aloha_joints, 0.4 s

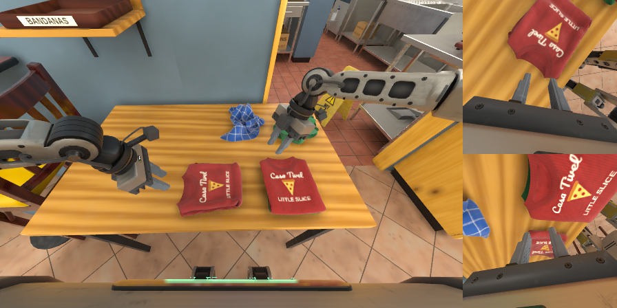R joints 90 42 -103 92 -71 70 -72, 447 -144 137, -15 31 -94, -90 -44 0, 34. L joints 102 71 -121 136 -103 54 2, 323 191 134, 15 -30 -94, -90 -43 0, 35. Torso joints 451. Base. Head 0 52. Camera 115 0 517, 62 0 -79, 0 -100 0
[1.772, 1.239, -2.116, 2.380, -1.806, 0.934, 0.040, 0.31, 1.566, 0.742, -1.800, 1.611, -1.243, 1.214, -1.253, 0.31, 0.451, 0.000, 0.000, 0.000, 0.002, 0.906]

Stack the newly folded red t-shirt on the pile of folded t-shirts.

[1.653, 1.054, -2.061, 2.498, -2.122, 1.015, 0.726, 0.35, 1.528, 0.578, -1.769, 1.407, -1.211, 1.326, -1.545, 0.35, 0.451, 0.000, 0.000, 0.000, 0.002, 0.907]
